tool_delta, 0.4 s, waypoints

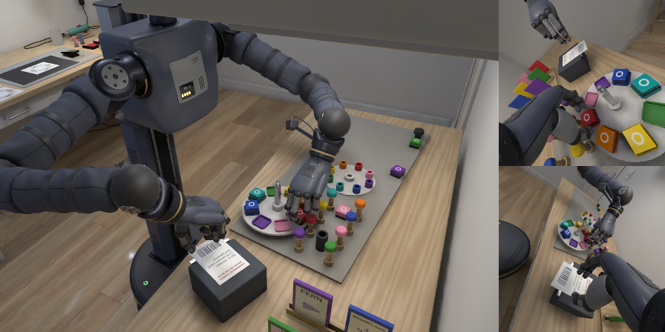R -114 546 527, 0 100 0, 78 0 63, 37, tips 15 21 124, 23 73 125, 6 73 125, -10 40 66, -21 39 59. L 100 617 684, 1 100 0, 62 0 79, 38, tips 15 -20 125, 23 -73 125, 6 -73 126, -10 -40 66, -21 -39 59. Base. Camera 1479, -2 58 82, 100 4 0

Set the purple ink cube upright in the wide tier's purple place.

R500500500500500500501t500500500i500501500m500500500r500500500l500500500 L498508451500501496501t500501500i500500500m500500500r500500500l500500500 B500500500
